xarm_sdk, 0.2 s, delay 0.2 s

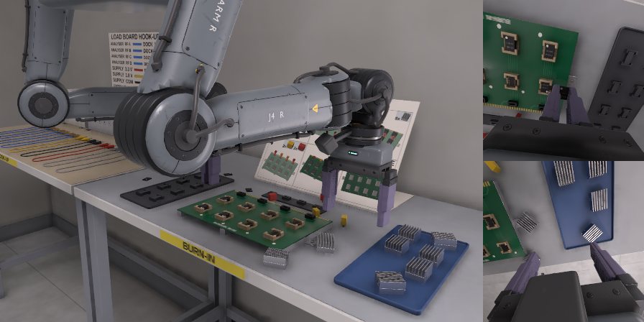R 247 -304 123, 0 0 -100, 0 -100 0, 94. L 304 125 73, 0 1 -100, 0 100 1, 16. Base. Camera -408 -631 403, 71 65 -26, 68 -74 1
right.set_servo_cartesian([247.0, -304.4, 123.1, 180.0, 0.0, 0.0])
right.set_gripper_position(850)
left.set_servo_cartesian([303.6, 125.4, 72.9, 179.6, 0.0, -179.8])
left.set_gripper_position(148)
base.move(0.0, 0.0, 0.0)

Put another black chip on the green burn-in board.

right.set_servo_cartesian([247.0, -304.5, 123.1, 180.0, 0.0, 0.0])
left.set_servo_cartesian([279.3, 49.1, 72.5, 179.8, -0.2, -179.9])
left.set_gripper_position(114)
